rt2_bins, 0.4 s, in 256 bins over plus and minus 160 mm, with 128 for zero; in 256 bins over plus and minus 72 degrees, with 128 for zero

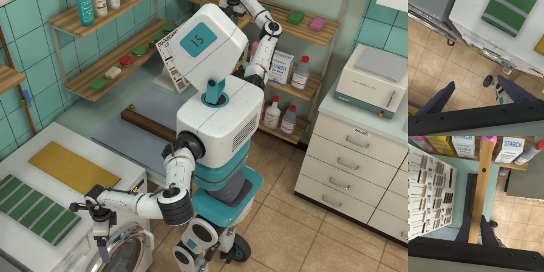R 391 -635 1142, 0 -1 -100, -100 -6 0, 24. L 150 517 947, 0 0 -100, 64 -77 -1, 128. Base. Camera -519 990 2254, 38 -60 -71, -82 -57 5

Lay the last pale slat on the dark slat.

0 128 129 120 128 128 128 255 128 128 128 128 128 128 0 128 128 128
